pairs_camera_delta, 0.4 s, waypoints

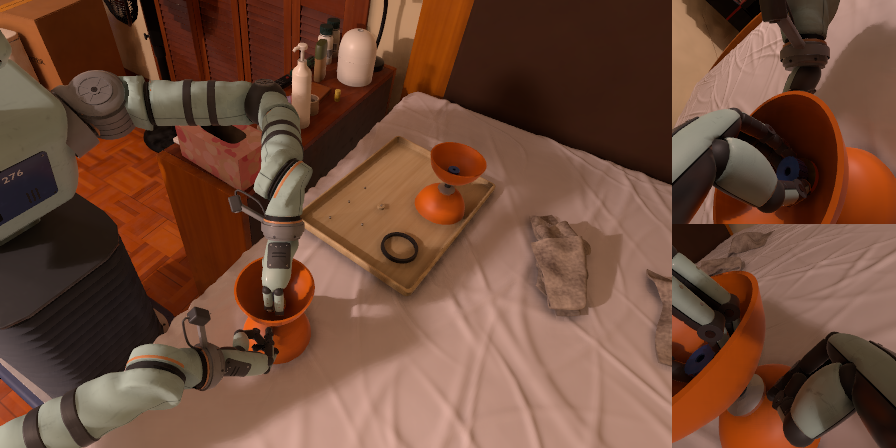R -118 186 675, 17 -32 93, 83 55 4, 0, tips 18 37 67, 15 40 104, 5 37 62. L -102 123 655, -9 66 74, -5 -75 66, 19, tips 14 -23 104, 17 -55 105, 3 -55 105. Base. Camera 687, 9 -67 -74

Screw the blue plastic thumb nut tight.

R: position x=+1 y=+4 z=+6 rotation rx=-0.7 ry=-0.3 rz=+0.4 thumb thumb_x=+1 thumb_y=+1 thumb_z=+1 index index_x=-4 index_y=+24 index_z=+3 middle middle_x=+0 middle_y=+0 middle_z=+0 | L: position x=+2 y=+1 z=+3 rotation rx=-3.8 ry=+26.5 rz=+29.5 grip=-14 thumb thumb_x=-1 thumb_y=-10 thumb_z=-3 index index_x=+0 index_y=+5 index_z=-2 middle middle_x=+0 middle_y=+1 middle_z=-1 | base forward=+0 left=+0 turn_left=+0.0
